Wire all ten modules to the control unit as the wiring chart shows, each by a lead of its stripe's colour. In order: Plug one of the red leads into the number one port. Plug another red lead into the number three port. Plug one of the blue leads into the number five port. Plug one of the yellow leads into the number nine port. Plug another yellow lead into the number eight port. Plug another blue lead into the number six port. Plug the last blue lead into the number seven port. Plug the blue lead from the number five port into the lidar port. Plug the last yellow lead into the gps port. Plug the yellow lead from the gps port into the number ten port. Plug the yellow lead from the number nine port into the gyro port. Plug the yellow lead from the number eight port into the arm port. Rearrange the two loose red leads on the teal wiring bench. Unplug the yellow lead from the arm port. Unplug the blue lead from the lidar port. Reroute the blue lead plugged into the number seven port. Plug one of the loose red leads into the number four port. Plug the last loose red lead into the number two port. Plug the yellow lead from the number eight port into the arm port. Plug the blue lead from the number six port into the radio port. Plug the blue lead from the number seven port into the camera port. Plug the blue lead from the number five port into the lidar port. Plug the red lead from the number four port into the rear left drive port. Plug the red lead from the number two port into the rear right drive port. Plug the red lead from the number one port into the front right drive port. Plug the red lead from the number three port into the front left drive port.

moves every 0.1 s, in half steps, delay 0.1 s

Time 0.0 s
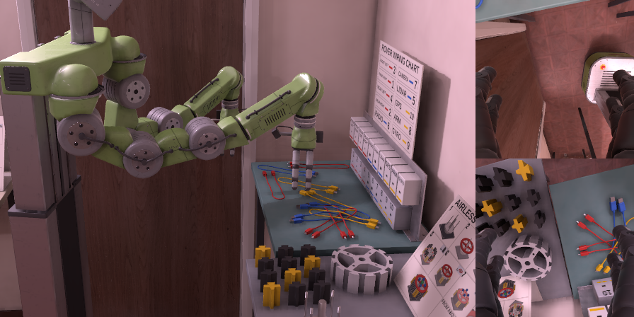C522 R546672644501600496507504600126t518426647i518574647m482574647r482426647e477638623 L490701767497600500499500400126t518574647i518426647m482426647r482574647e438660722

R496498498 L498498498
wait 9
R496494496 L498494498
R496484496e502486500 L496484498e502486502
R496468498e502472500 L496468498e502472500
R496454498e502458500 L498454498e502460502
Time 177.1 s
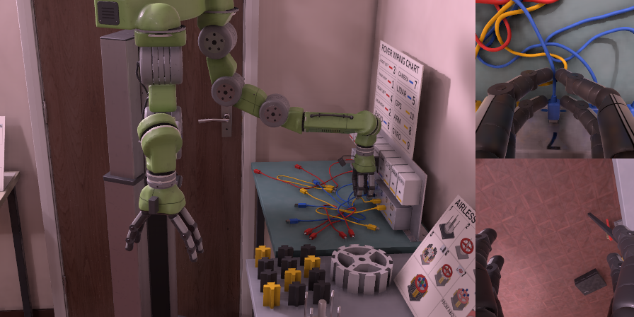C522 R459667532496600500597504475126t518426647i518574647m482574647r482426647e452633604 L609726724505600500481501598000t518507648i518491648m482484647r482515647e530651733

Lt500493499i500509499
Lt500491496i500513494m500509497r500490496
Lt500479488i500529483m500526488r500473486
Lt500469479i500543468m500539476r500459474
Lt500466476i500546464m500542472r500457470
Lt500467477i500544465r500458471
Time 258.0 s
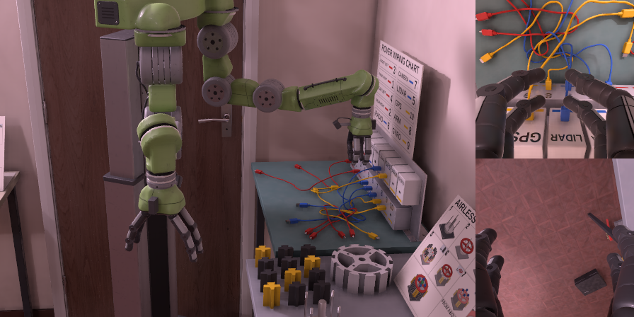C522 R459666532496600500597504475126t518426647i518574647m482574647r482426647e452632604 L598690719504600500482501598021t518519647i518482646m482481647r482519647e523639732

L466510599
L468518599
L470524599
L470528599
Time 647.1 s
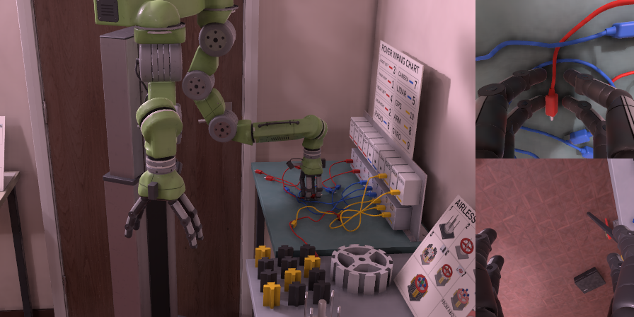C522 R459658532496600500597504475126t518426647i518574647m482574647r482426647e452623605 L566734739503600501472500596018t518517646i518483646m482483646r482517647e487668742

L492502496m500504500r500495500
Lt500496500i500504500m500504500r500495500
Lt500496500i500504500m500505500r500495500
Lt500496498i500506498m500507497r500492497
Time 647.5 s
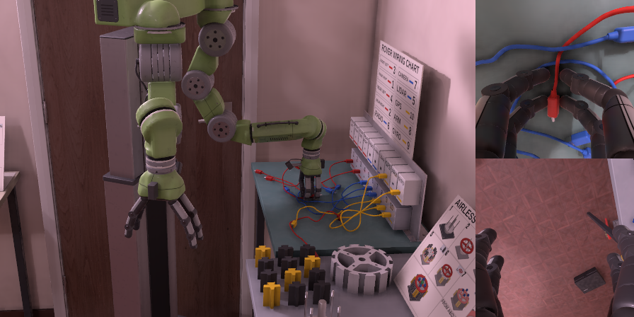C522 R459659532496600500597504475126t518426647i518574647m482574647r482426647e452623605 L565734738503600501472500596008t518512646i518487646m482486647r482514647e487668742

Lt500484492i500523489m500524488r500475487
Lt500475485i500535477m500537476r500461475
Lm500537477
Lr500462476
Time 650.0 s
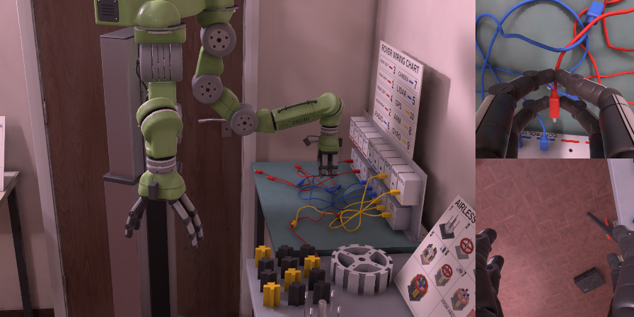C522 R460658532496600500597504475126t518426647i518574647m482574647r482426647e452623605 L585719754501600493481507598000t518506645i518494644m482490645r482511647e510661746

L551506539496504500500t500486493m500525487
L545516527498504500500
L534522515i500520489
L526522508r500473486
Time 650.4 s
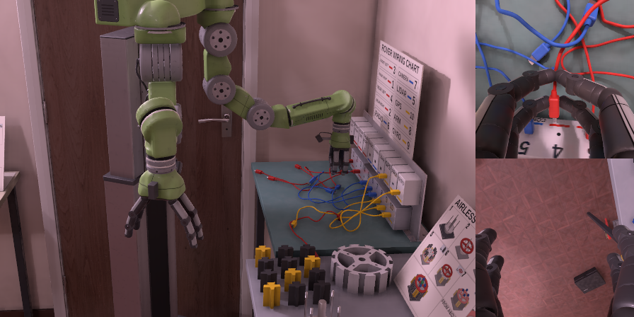C522 R460658532496600500597504475126t518426647i518574647m482574647r482426647e452623605 L595722761500599489484511598000t518506645i518494645m482489646r482511647e521659750

L520522504t500487493m500524488
L518518502i500519490r500474487
L512516502t500488494i500518490m500523489r500475487
L510512502500500498500
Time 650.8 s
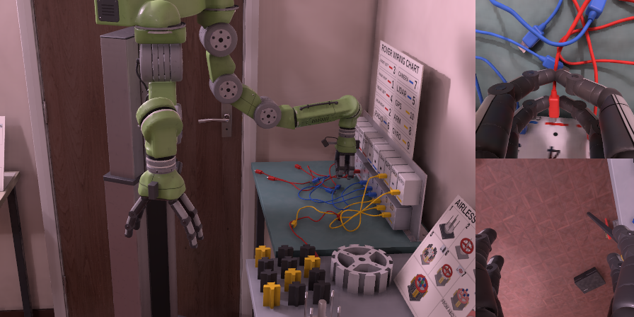C522 R459658532496600500597504475126t518426647i518574647m482574647r482426647e452623605 L600726762500599490484510598000t518506645i518494645m482489646r482511647e524658750

L506506502m500522489
L502502502i500517491r500476488
Lt500489494m500522490
hold
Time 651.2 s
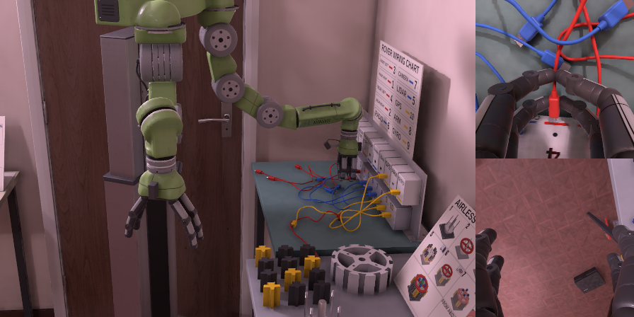C522 R460658532496600500597504475126t518426647i518574647m482574647r482426647e452623605 L601728762501599490484510598000t518506645i518494645m482489646r482512647e525658750

hold
L500498502
L502498502498500500500r500477489
L506496504496500502500t500489495m500521490
L508496504494502502500
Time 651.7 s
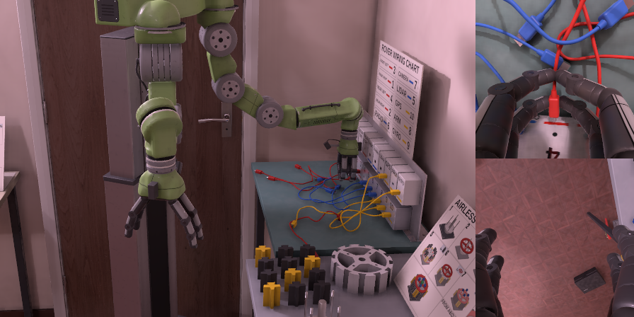C522 R459658532496600500597504475126t518426647i518574647m482574647r482426647e452623605 L602728762501599489484511598000t518506645i518494645m482489646r482512647e525658750

L510494504492502502500i500516492
L510494506492502504500
L510494504t500490495i500515492m500520491r500478490
L508496504i500514493m500519492r500479491
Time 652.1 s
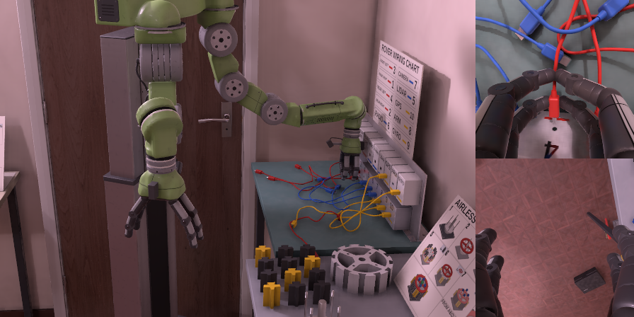C522 R460658532496600500597504475126t518426647i518574647m482574647r482426647e452623605 L604727762498599484485515598000t518506645i518493645m482489646r482512647e530655752

L506498502498500500500t500491496m500518492r500480491
L502498502t500492496i500513494
Li500512495m500517493r500481492
Lt500493497i500511495m500516493r500482492
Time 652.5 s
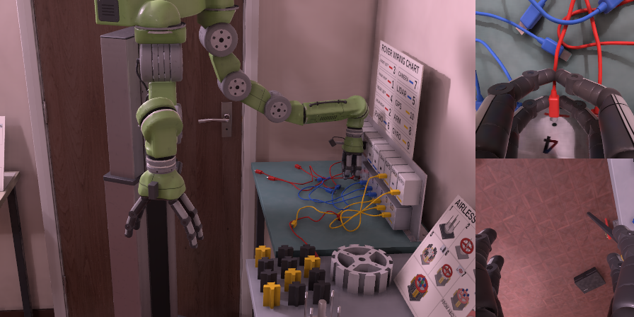C522 R460658532496600500597504475126t518426647i518574647m482574647r482426647e452623605 L605727762497598483485517597000t518506645i518493645m482489646r482512647e532654753

Li500510495m500515494r500483493
Lt500494497m500514494r500484493
L498498500502500500500t500495498i500508496m500513495r500485494
L496500498512500500500i500507497m500512496r500486494
L494500498524500500500t500496498r500487495
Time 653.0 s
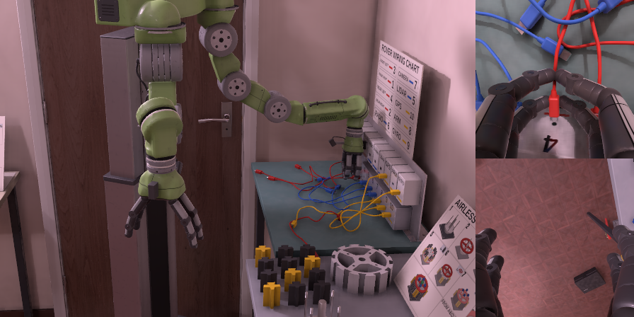C522 R460658532496600500597504475126t518426647i518574647m482574647r482426647e452623605 L605727762498599486485513598000t518506645i518493645m482489646r482512647e531654752

L500500498522500498500i500506497m500511496
L506498498514500498500m500510496r500488495
L508498500t500497499i500504498r500489496
L506500502m500509497
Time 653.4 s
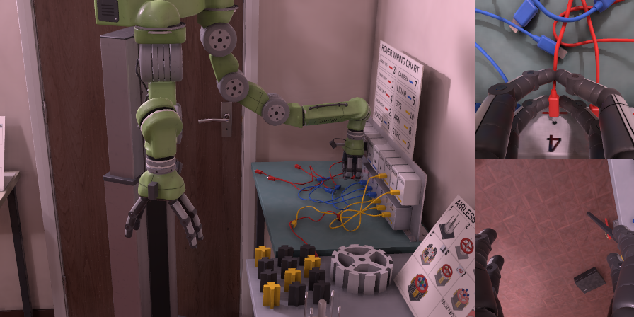C522 R459659532496600500597504475126t518426647i518574647m482574647r482426647e452623605 L606726763499600498485502599000t518507645i518493645m482488647r482512647e531655749

L506500504
L504500502
L504498502t500498499i500503499m500508497r500491496
Li500502499m500507497r500492497
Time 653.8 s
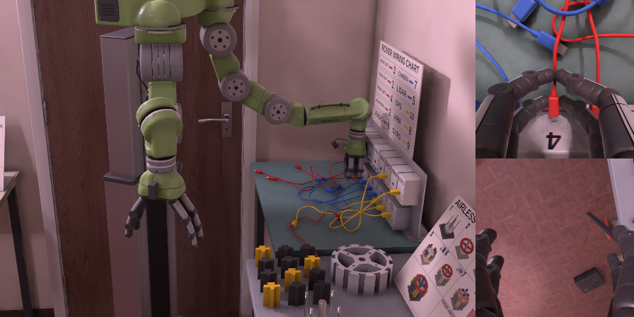C522 R459658532496600500597504475126t518426647i518574647m482574647r482426647e452623605 L607726763498600498485502599000t518507646i518493645m482488647r482512648e532654749

Lt500499500m500506498
Li500501500r500493498
Lr500493497
hold
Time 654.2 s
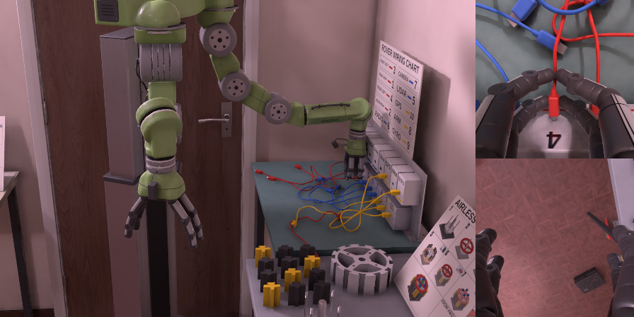C522 R459658532496600500597504475126t518426647i518574647m482574647r482426647e452623605 L607726763498600498485502599000t518507646i518492646m482488647r482512648e532654749

Lt500499500i500501500r500493498
L502498500m500505499r500494498
hold
L502498502r500494498
Lt500502500i500498500m500504498r500497498
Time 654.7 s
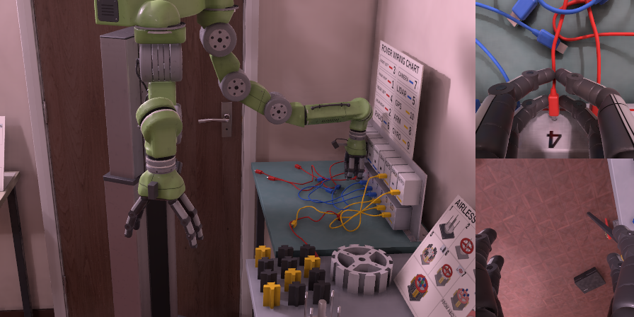C522 R459658532496600500597504475126t518426647i518574647m482574647r482426647e452623605 L608726763498600498485502599000t518507646i518492646m482488648r482512648e533654749

Lr500496498
Lt500502500m500505498
Lm500506498r500495498
Lt500496500i500503501m500503499r500497499
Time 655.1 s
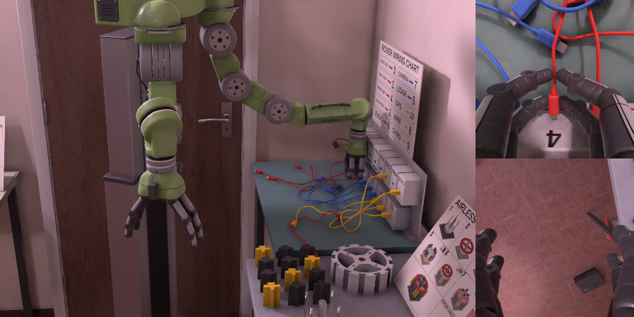C522 R459658532496600500597504475126t518426647i518574647m482574647r482426647e452623605 L608726763498600498485502599002t518509646i518490646m482488647r482512647e533654749

L500498500i500504500m500502499r500498499
L500496500500500498500t500496500i500504500
L500496502500500496500t500496498i500507497m500510496r500490496
L500498502500500496500t500485491i500523487m500527487r500473487
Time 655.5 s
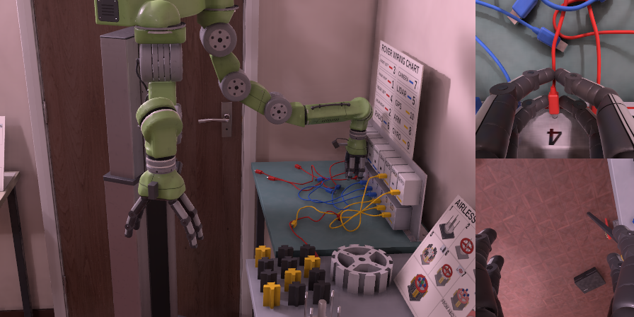C522 R460658532496600500597504475126t518426647i518574647m482574647r482426647e452623605 L608726763499600498485502599000t518506647i518493647m482487647r482513647e532654749

L500496502500500496500t500475484i500536475m500540475r500460475
Lt500473481i500538470m500543469r500457469
L502498502
L506498502
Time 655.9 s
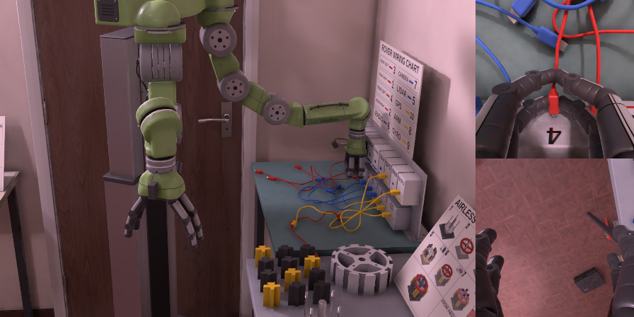C522 R459658532496600500597504475126t518426647i518574647m482574647r482426647e452623605 L608726763501600498485502599000t518503645i518496645m482489647r482510647e531655749

L508498502500500498500t500474482i500537471
L508496502
L508496502
L510496502
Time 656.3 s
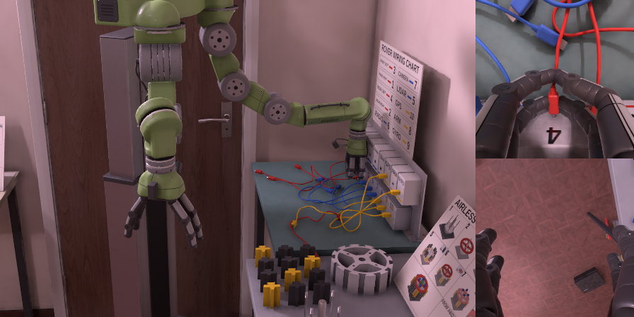C522 R459658532496600500597504475126t518426647i518574647m482574647r482426647e452623605 L609726763501600498485502599000t518503645i518496645m482489647r482510647e532654749

L512496502
L514496502
L516496502500500496500
L518496502
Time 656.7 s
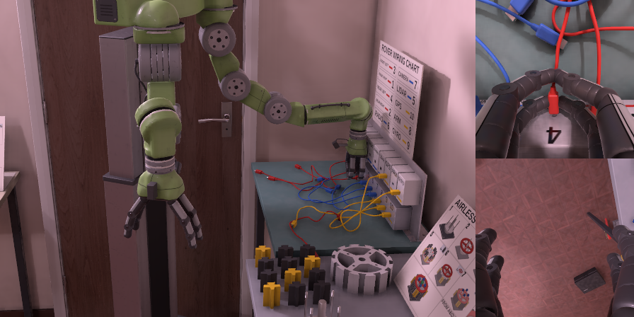C522 R459659532496600500597504475126t518426647i518574647m482574647r482426647e452623605 L609726763501600498485502599000t518503645i518496645m482489646r482510647e533654749

hold
hold
hold
hold
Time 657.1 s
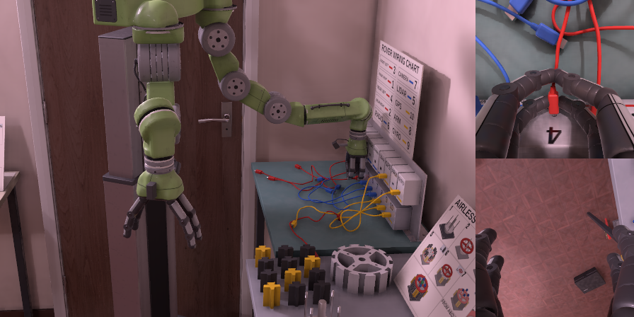C522 R459658532496600500597503475126t518426647i518574647m482574647r482426647e452623605 L609726763501600498485502599000t518503645i518496645m482489646r482510647e533654749

L516494502
L514494502
L512494502
L508494502
L506494502
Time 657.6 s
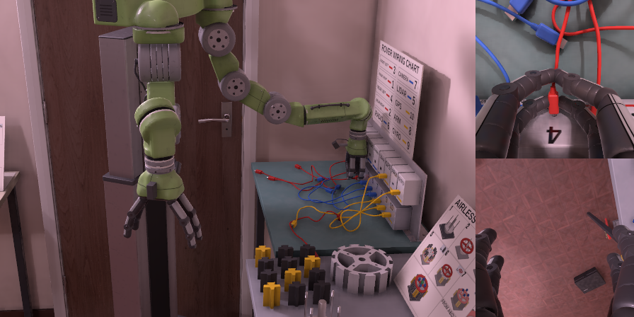C522 R459658532496600500597503475126t518426647i518574647m482574647r482426647e452623605 L609726763501600498485502599000t518503645i518496645m482489646r482510647e533654749

L504496500
L502496500
L500496500498500500500
hold
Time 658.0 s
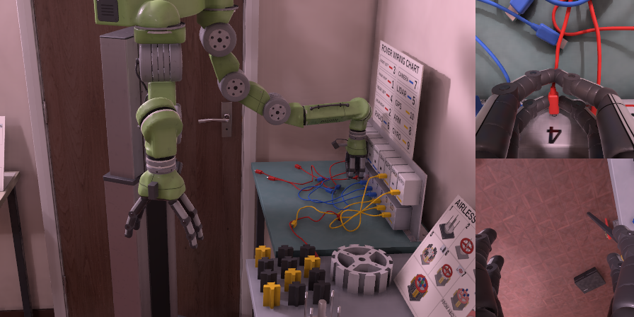C522 R460658532496600500597504475126t518426647i518574647m482574647r482426647e452623605 L609726763502600498485502599000t518503645i518496645m482489646r482510647e532655749

hold
hold
Lt500476484i500535473m500541472r500460472
Lt500488492i500521486m500527485r500473485
Lt500506500i500498498m500505497r500496497
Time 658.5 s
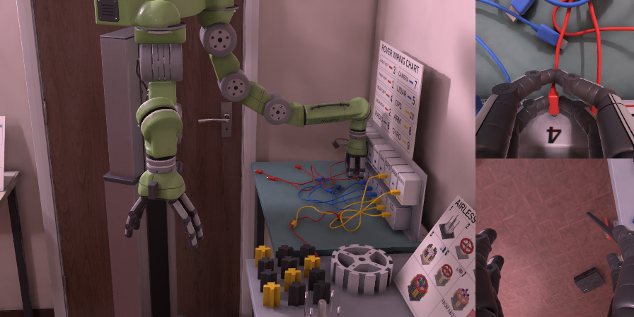C522 R459658532496600500597504475126t518426647i518574647m482574647r482426647e452623605 L609726763501600497485503599000t518503645i518496645m482489647r482510647e532655749

Lt500515502i500486501m500493500r500508500
Lt500516503i500484503m500492500r500508500
Lt500511502i500487503m500491500r500508500
Lt500503500m500496500r500504500
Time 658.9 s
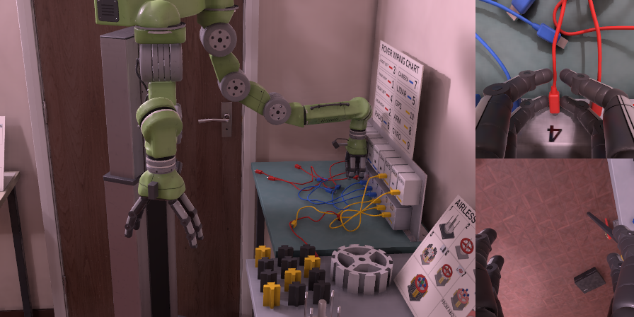C522 R459658532496600500597504475126t518426647i518574647m482574647r482426647e452623605 L609726763502600497485503599017t518518647i518484646m482483646r482517647e532654749

Li500499500m500499500r500501500
Lr500499500
Lm500501500
L496500502
L494500502502498498500
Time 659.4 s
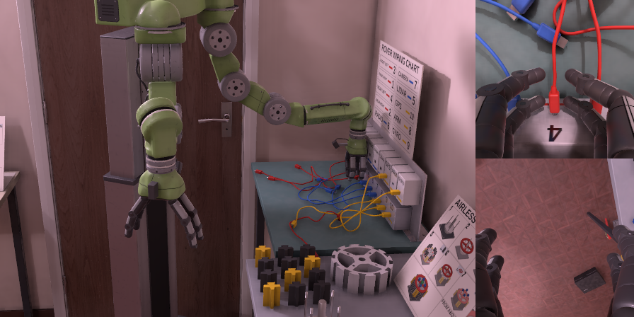C522 R459658532496600500597504475126t518426647i518574647m482574647r482426647e452623605 L609726763502600497485503599021t518519646i518481647m482481646r482519647e532655749

L494498500
L492498498502496498500
L492498498502496498500
L492500500502496498500
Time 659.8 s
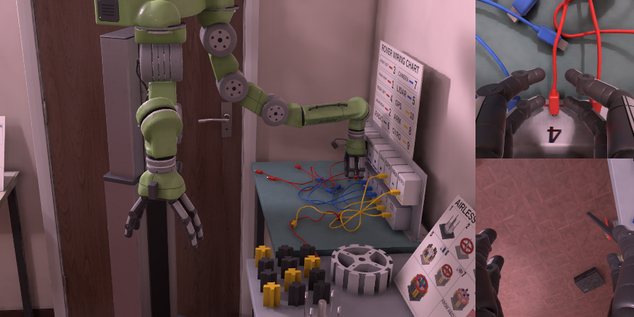C522 R459658532496600500597504475126t518426647i518574647m482574647r482426647e452623605 L608725763503600499483502599021t518519646i518481647m482481646r482519647e530656749

L494498500502498498500
hold
L498500502
hold
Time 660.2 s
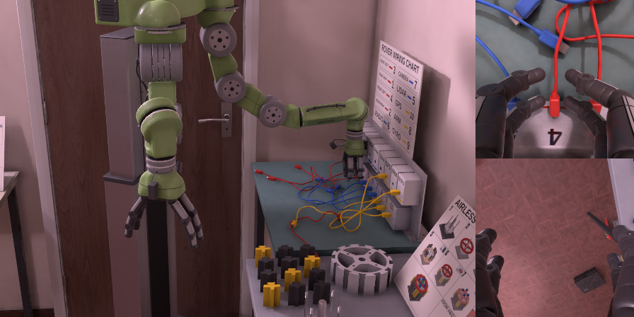C522 R459658532496600500597504475126t518426647i518574647m482574647r482426647e452623605 L607725763504600500482501598021t518519646i518481647m482481646r482519647e528657748

hold
L496500502t500496500i500505500m500504500r500496500
L494500502r500495500
Lt500495500i500505500m500505500r500495500
L496498500t500495500i500506500m500505500r500495500
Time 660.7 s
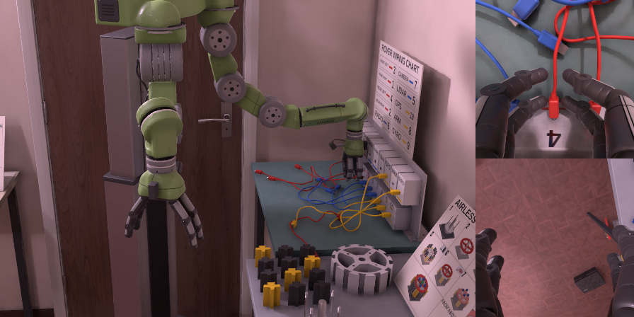C522 R459658532496600500597504475126t518426647i518574647m482574647r482426647e452623605 L607726763504600500482501598013t518515646i518486647m482485646r482515647e528657748

Lt500495500i500505500m500505500r500495500
Lt500495500i500506500m500502500r500495500
Lt500495501i500506500m500500499r500500499
L498500502t500495500i500506499m500500499r500500499
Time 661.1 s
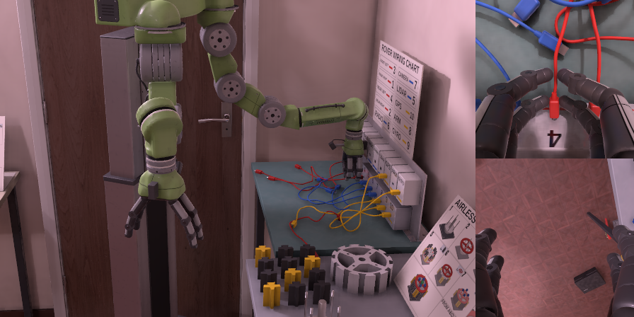C522 R459658532496600500597504475126t518426647i518574647m482574647r482426647e452623605 L607725763504600500482501598002t518509646i518491647m482486647r482513648e527657748

Lt500499500i500502499m500503499r500496499
Lt500488494i500518491m500520492r500479492
Lt500478486i500532479m500535481r500465480
Lt500471480i500541468m500543470r500457469
Li500539469m500542471
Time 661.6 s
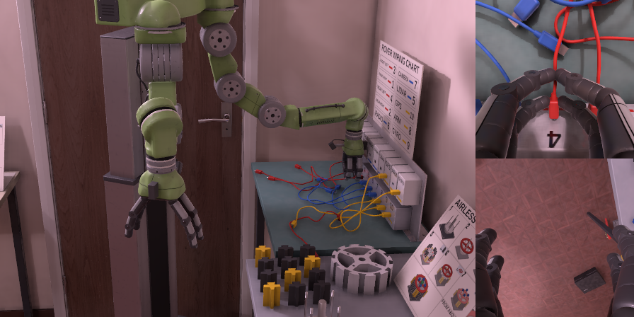C522 R460658532496600500597504475126t518426647i518574647m482574647r482426647e452623605 L607726763504600500482501598000t518504645i518496646m482488646r482511647e527657748

Lt500475483i500537471
Lr500458470
hold
L500498502
L502498502
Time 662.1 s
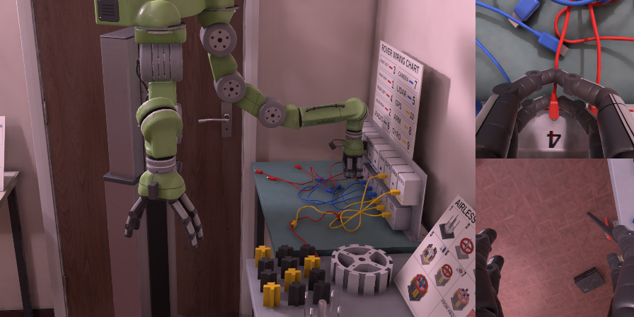C522 R460658532496600500597504475126t518426647i518574647m482574647r482426647e452623605 L607726763504600500482501598000t518503644i518496645m482488646r482510646e527657748

L504498502
L508498502
L510498502
L512498502
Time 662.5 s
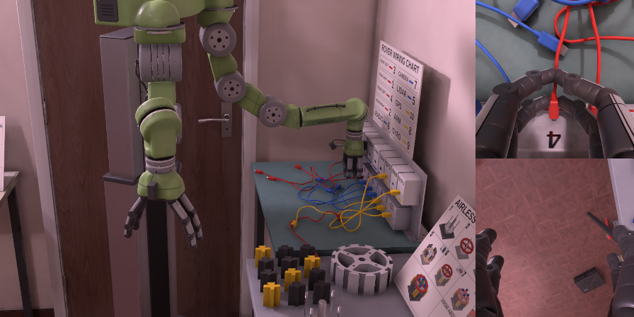C522 R459658532496600500597504475126t518426647i518574647m482574647r482426647e452623605 L607726763503600500482500598000t518503644i518496645m482488646r482510646e528657748

L514498502
L516496502500500496500
hold
hold
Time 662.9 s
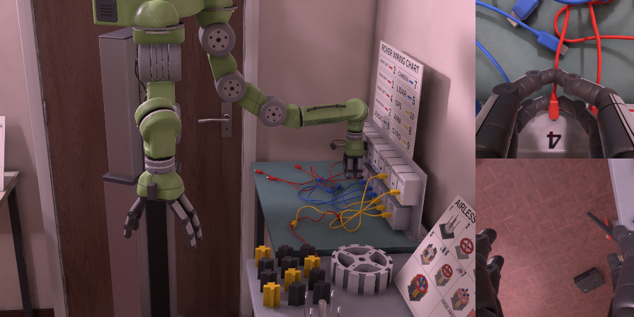C522 R459659532496600500597503475126t518426647i518574647m482574647r482426647e452623605 L607726763504600501482500598000t518503644i518496645m482488646r482510646e529656748

L516496504
hold
hold
L516494502
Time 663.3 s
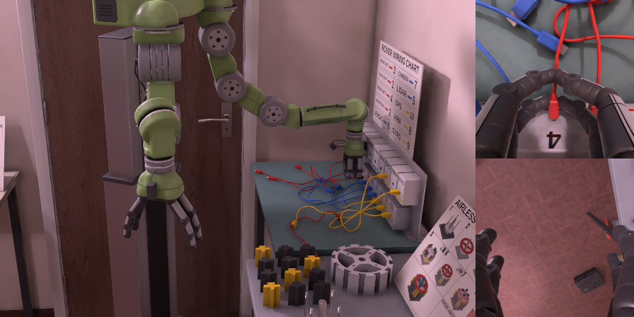C522 R459658532496600500597503475126t518426647i518574647m482574647r482426647e452623605 L607726763504600501482500598000t518503644i518496645m482488646r482510646e529656748

hold
L516492502
hold
L514494502
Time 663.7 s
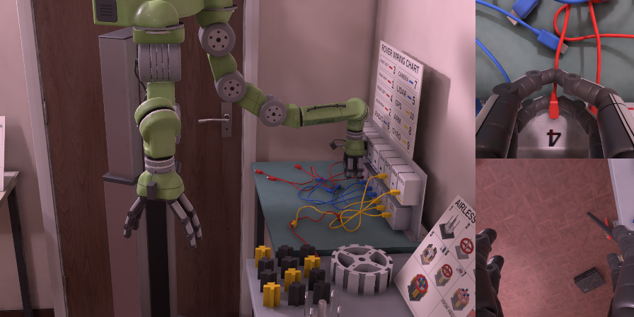C522 R459658532496600500597504475126t518426647i518574647m482574647r482426647e452623605 L608725763504600501482500598000t518503644i518496645m482488646r482510646e529656748

hold
hold
hold
L512496500
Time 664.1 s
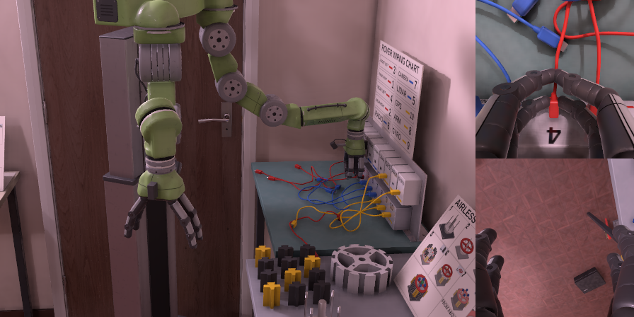C522 R459658532496600500597504475126t518426647i518574647m482574647r482426647e452623605 L608725763504600501482500598000t518503644i518496645m482488646r482510646e529656748

L514496500
hold
hold
L512496502
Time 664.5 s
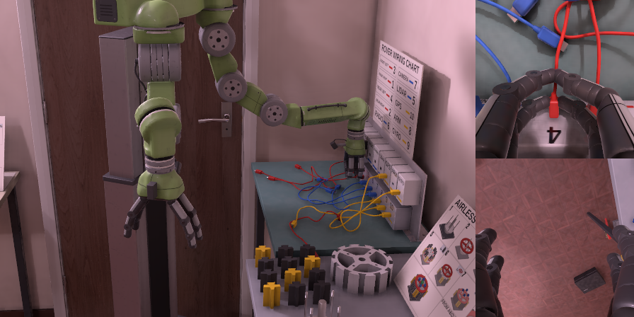C522 R459658532496600500597503475126t518426647i518574647m482574647r482426647e452623605 L608725763504600501482500598000t518503644i518496645m482488646r482510646e530656748

hold
L510496500
L506496500
L504498500
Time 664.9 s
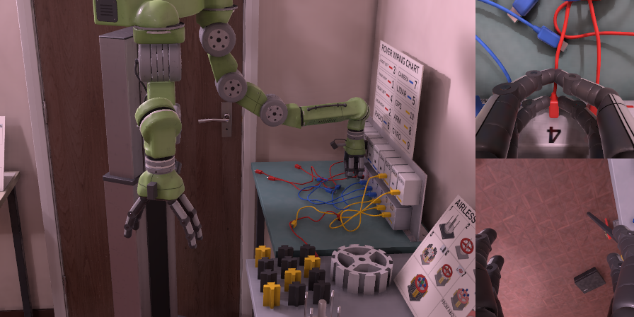C522 R459658532496600500597504475126t518426647i518574647m482574647r482426647e452623605 L608725763504600501482500598000t518503644i518496645m482488646r482511646e529656748

L502498500
L500498500
L498500500500500500500
hold
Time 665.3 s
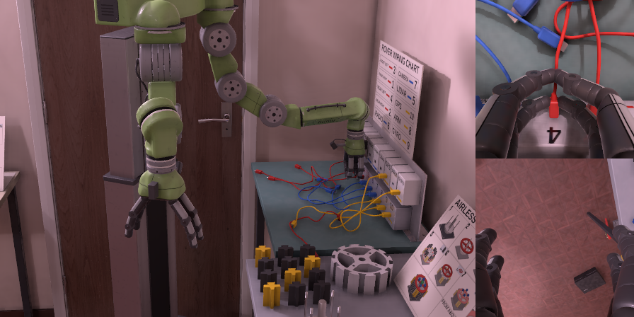C522 R460658532496600500597504475126t518426647i518574647m482574647r482426647e452623605 L608725763504600501482500598000t518503644i518496645m482488646r482510646e529656748

hold
hold
L496500500
L494500500
hold
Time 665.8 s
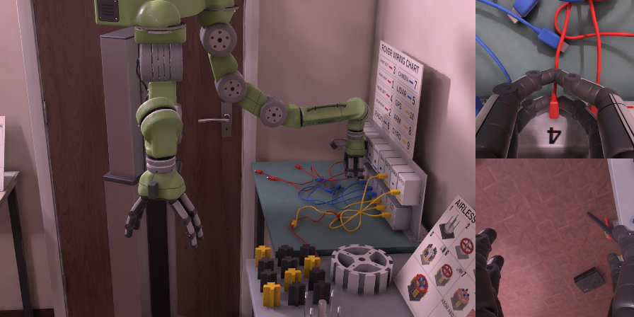C522 R460658532496600500597504475126t518426647i518574647m482574647r482426647e452623605 L608725763504600501482500598000t518503644i518496645m482488646r482510646e528657748

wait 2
Lm500541472
Lt500484490i500527481m500532481r500468480
Lt500500498i500505495m500512494r500488494
Lt500512502i500489501m500496500r500505500
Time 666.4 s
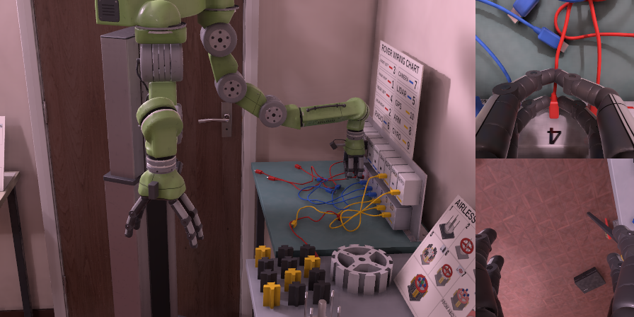C522 R460658532496600500597504475126t518426647i518574647m482574647r482426647e452623605 L608725763504600501482500598000t518504644i518496645m482488646r482511647e528657748

Lt500514502i500485502m500494500r500507500
Lt500512503i500487503m500494501r500506500
Lt500505501i500493501
Lm500499500r500501500
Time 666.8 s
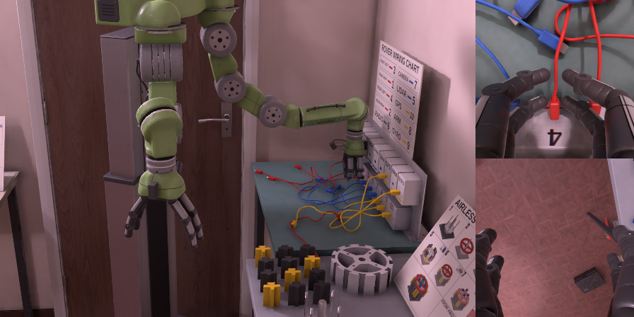C522 R459658532496600500597504475126t518426647i518574647m482574647r482426647e452623605 L607725763504600501482500598017t518518647i518484647m482483646r482517647e528657748

hold
hold
hold
L498496500
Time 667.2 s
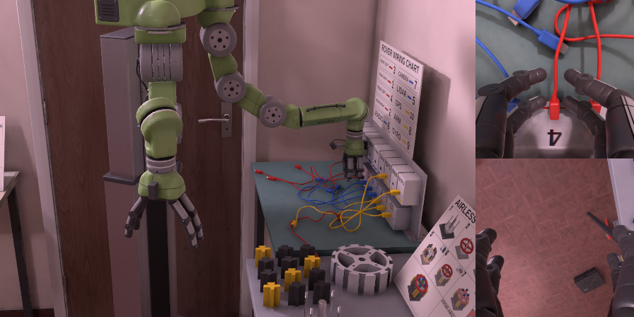C522 R460658532496600500597504475126t518426647i518574647m482574647r482426647e452623605 L607725763504600501482500598019t518518647i518483646m482483646r482518647e528657748

L496492500
L496488502
L490482502
L474470496
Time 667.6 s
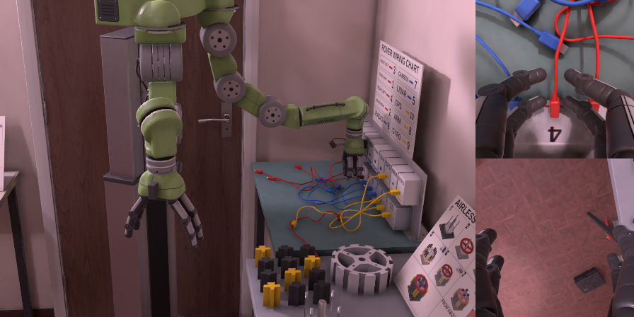C522 R459658532496600500597504475126t518426647i518574647m482574647r482426647e452623605 L606723763504600501482500598019t518518647i518483646m482483646r482518647e527657748

L454460487498500498500
L437464465500502492500
L429474443500504486500
L427484427500504484500
